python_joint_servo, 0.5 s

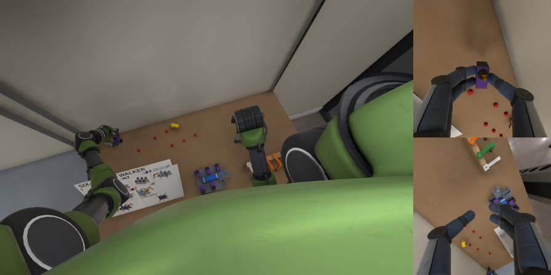R joints 0 -23 144 -16 -91 -158, 316 -246 319, -13 2 -99, -88 45 12, 25, tips 0 -22 146, 12 21 147, -12 21 147. L joints 25 17 59 48 -55 103, 599 368 92, 12 -6 -99, 85 -51 14, 16, tips 0 16 145, 12 -17 147, -12 -17 146. Torso joints 845. Base. Camera 88 -17 1006, 36 -12 -93, -32 -95 0
right.servo_j([-0.005, -0.408, 2.512, -0.280, -1.592, -2.761])
right.gripper.move(0.025)
right.move_thumb(0.000, -0.022, 0.146)
right.move_index(0.012, 0.021, 0.147)
right.move_middle(-0.012, 0.021, 0.147)
left.servo_j([0.428, 0.303, 1.034, 0.831, -0.962, 1.804])
left.gripper.move(0.016)
left.move_thumb(0.000, 0.016, 0.145)
left.move_index(0.012, -0.017, 0.147)
left.move_middle(-0.012, -0.017, 0.146)
torso.move(0.845)
base.move(0.000, 0.000, 0.000)

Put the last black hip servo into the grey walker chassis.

right.move_thumb(0.000, -0.022, 0.145)
right.move_index(0.012, 0.020, 0.147)
left.servo_j([0.371, 0.226, 1.298, 0.698, -1.671, 1.365])
left.gripper.move(0.001)
left.move_thumb(0.000, 0.007, 0.141)
left.move_index(0.012, -0.008, 0.144)
left.move_middle(-0.012, -0.008, 0.143)
